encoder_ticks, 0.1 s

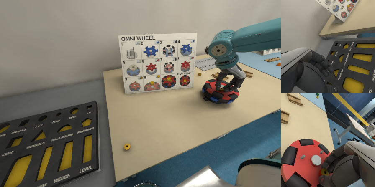R joints 5 125 -3 115 97 -98 150, 365 -520 88, -1 -3 -100, -58 -81 3, 14, tips 14 32 124, 23 61 125, 6 61 124. L joints -28 79 83 130 111 -88 1, 363 361 173, 0 0 -100, -82 58 0, 31, tips 15 -24 125, 24 -70 126, 6 -70 125. Torso joints 178. Base. Head -23 44. Camera 203 -31 383, 66 -27 -70, -38 -92 0
2102,3467,2016,3360,3150,935,3755,14,14,32,124,23,61,125,6,61,124,1728,2944,2991,3527,3307,1044,2056,31,15,-24,125,24,-70,126,6,-70,125,178,0,0,2048,1791,2552

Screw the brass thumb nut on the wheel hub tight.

2002,3530,2023,3232,3322,937,3877,0,17,43,121,22,56,123,6,58,123,1728,2944,2991,3528,3307,1044,2056,31,15,-24,125,24,-70,126,6,-69,125,178,0,0,2048,1793,2552
